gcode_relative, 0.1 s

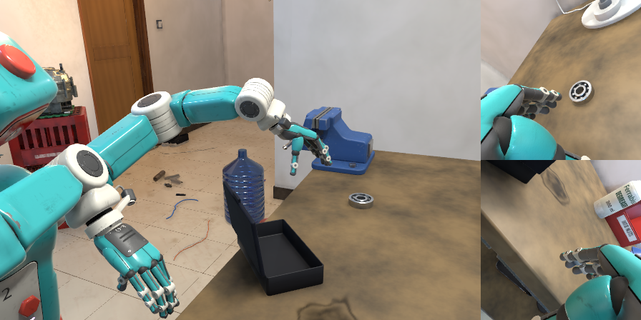R 296 51 44, 0 0 -100, 100 0 0, 63, tips 10 -8 81, 14 69 82, 3 70 83, -8 70 80, -19 69 68. L 381 425 89, 27 -13 -95, -63 -78 -7, 63, tips 10 8 81, 14 -69 82, 3 -70 83, -8 -70 80, -19 -69 68. Camera 585 -243 347, -44 84 -33, 89 45 -4

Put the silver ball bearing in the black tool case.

T2 G91 G1 X10.8 Y7.6 Z-4.2 A-0.8 B-0.9 C3.2 S63.4
